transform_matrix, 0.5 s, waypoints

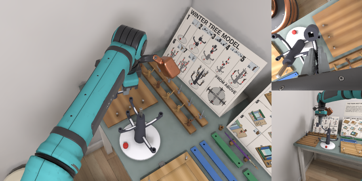R 559 -189 240, 0 8 -100, 97 26 2, 8. Base. Camera 67 -217 925, 58 -1 -81, -2 -100 0
matrix: -0.256 0.967 -0.002 0.559 0.963 0.255 0.084 -0.189 0.081 0.020 -0.996 0.240; gripper: 0.008
base: 0.000 0.000 0.000

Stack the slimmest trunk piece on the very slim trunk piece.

matrix: 0.567 0.822 0.050 0.477 0.820 -0.569 0.056 -0.221 0.075 0.009 -0.997 0.275; gripper: 0.000
